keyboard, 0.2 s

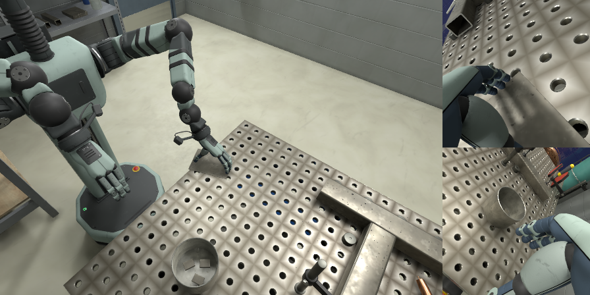R -256 513 330, 0 100 0, 78 0 -63, 81, tips 13 -10 103, 18 89 104, 3 90 105, -11 90 102. L -23 708 513, -10 97 -22, -93 -1 37, 81, tips 13 22 97, 18 -100 97, 4 -100 99, -11 -101 95. Camera 716, 1 76 65, 100 -2 0

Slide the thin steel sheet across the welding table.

L> a7 r1 w1
